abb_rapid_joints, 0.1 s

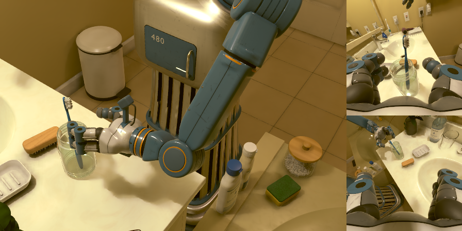R joints 36 31 7 97 42 57 -15, 506 -274 289, 35 74 -57, 77 -57 -27, 115, tips 0 -72 116, 15 70 117, -15 70 117. L joints 23 74 6 69 59 74 -65, 570 79 154, 12 -99 -11, -97 -10 -21, 66, tips 0 45 114, 15 -43 115, -15 -43 116. Torso joints 280. Camera 923 528 733, -58 -40 -71, -58 81 2
T_ROB_R: MoveAbsJ [35.9,30.7,6.9,97.3,41.7,56.8,-14.8], vmax, fine, tool0;
T_ROB_R: g_MoveTo 114.6;
T_ROB_R: Set_thumb [0.0,-71.6,115.8];
T_ROB_R: Set_index [15.3,70.4,117.4];
T_ROB_R: Set_middle [-15.3,70.4,117.4];
T_ROB_L: MoveAbsJ [23.4,73.8,6.2,68.7,59.1,73.5,-65.0], vmax, fine, tool0;
T_ROB_L: g_MoveTo 65.6;
T_ROB_L: Set_thumb [0.0,45.0,113.7];
T_ROB_L: Set_index [15.3,-43.5,115.1];
T_ROB_L: Set_middle [-15.2,-42.9,115.5];
Set_torso [280.5];

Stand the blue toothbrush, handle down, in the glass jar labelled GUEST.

T_ROB_L: MoveAbsJ [26.2,70.1,5.3,69.1,57.1,77.5,-63.2], vmax, fine, tool0;
T_ROB_L: g_MoveTo 66.1;
T_ROB_L: Set_thumb [0.0,45.3,113.8];
T_ROB_L: Set_index [15.3,-43.8,115.2];
T_ROB_L: Set_middle [-15.2,-44.0,115.2];
